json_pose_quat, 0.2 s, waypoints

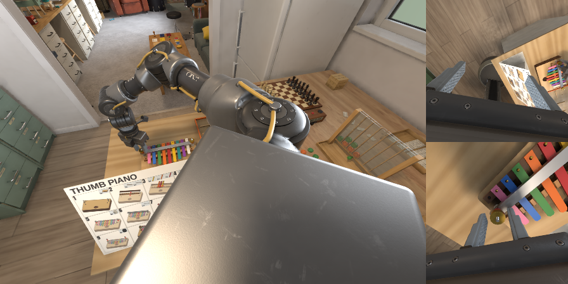R 577 -341 869, 0 0 -100, -99 -15 0, 37. L 624 108 1279, 0 0 -100, 0 -100 0, 110. Head -66 52. Camera 81 -69 1502, 25 -56 -79, -91 -41 0
{"right": {"position": [0.577, -0.341, 0.869], "rotation": [0.001, -0.757, 0.653, -0.002], "gripper": 0.037}, "left": {"position": [0.624, 0.108, 1.279], "rotation": [0.000, 1.000, 0.000, 0.000], "gripper": 0.110}, "head": [-1.153, 0.906]}

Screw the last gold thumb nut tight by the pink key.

{"right": {"position": [0.578, -0.342, 0.870], "rotation": [0.001, -0.891, 0.454, -0.001]}, "head": [-1.151, 0.906]}
